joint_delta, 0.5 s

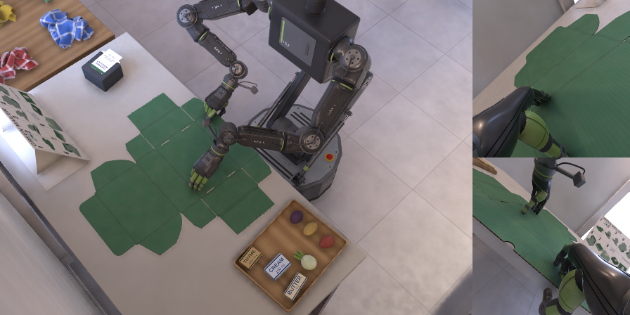R joints 61 46 -106 130 -10 -80 99, 416 -115 770, 37 4 -93, 92 10 37, 29, tips 16 17 107, 16 77 107, 6 43 74, -10 40 66, -21 39 59. L joints 55 12 -53 73 23 -74 42, 625 51 795, 1 0 -100, -100 6 -1, 96, tips 15 13 123, 21 -106 124, 4 -108 124, -13 -107 122, -28 -104 102. Torso joints 350. Base. Camera 1192 772 2506, -36 -35 -87, -71 70 1

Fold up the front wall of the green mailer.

R504501505492507510497501t501500500i500500500m500500500r500501500l500500500 L500499500495505498497493t500500500m500509502 B500500500
